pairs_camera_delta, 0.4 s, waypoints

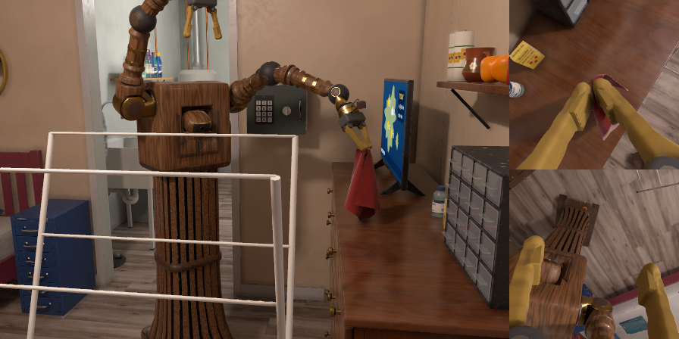R -165 -432 1462, 0 98 20, -80 12 -58, 100. L 365 -76 1502, 37 87 -32, -81 13 -57, 2. Camera 1427, -1 -98 -20

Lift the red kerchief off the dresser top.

R: position x=+0 y=-39 z=-8 | L: position x=+0 y=-39 z=-8 rotation rx=-0.5 ry=+0.3 rz=+0.0 grip=-2
